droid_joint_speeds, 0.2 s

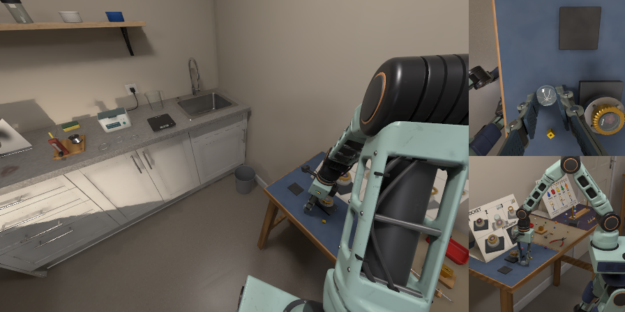R joints -10 31 -14 117 13 33 96, 459 -15 38, 0 0 -100, 95 -33 0, 29. Torso joints 406. Base. Camera -2 165 666, 69 27 -67, 36 -93 0

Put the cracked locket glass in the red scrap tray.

[0.16, -0.31, 0.04, 0.05, -0.21, 0.22, -0.50, 0.83, 0.000, 0.000, 0.000, 0.00]
